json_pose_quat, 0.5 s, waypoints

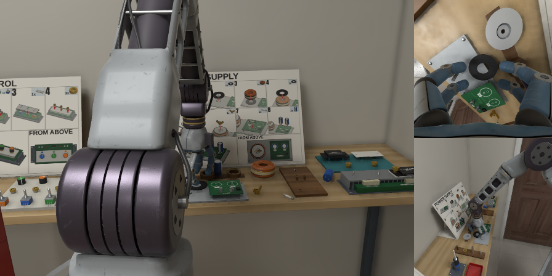R 812 240 28, 0 -1 -100, 100 8 -1, 54, tips 19 -35 135, 18 35 135, -18 35 135, -18 -35 135. Base. Camera -15 -300 476, 81 49 -32, 51 -86 -2
{"arm": {"position": [0.812, 0.240, 0.028], "rotation": [0.001, 0.680, 0.733, -0.004], "gripper": 0.054, "thumb": [0.019, -0.035, 0.135], "index": [0.018, 0.035, 0.135], "middle": [-0.018, 0.035, 0.135], "ring": [-0.018, -0.035, 0.135]}, "base": [0.000, 0.000, 0.000]}

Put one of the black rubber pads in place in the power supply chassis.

{"arm": {"position": [0.812, 0.240, 0.005], "rotation": [0.001, 0.680, 0.733, -0.003]}}
